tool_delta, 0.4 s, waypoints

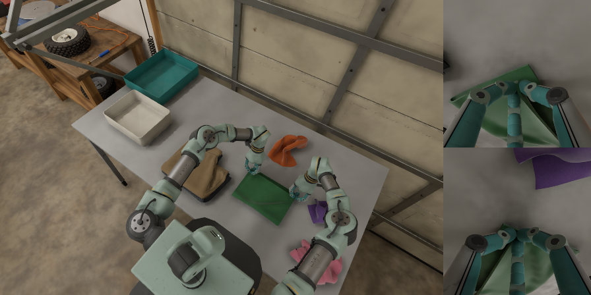R 348 1108 471, -19 97 -12, -58 -21 -79, 4, tips 0 -10 147, 8 4 146, -9 6 147. L 153 1107 606, -6 97 -22, 58 21 79, 2, tips 0 11 148, 7 -5 147, -4 -7 146. Base. Camera 1959, 0 83 56, 100 0 0

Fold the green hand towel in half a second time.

R500500500500500500517t500492499i509506501m492503499 L500500500500500500520t500509498i509495500m487498500 B500500500
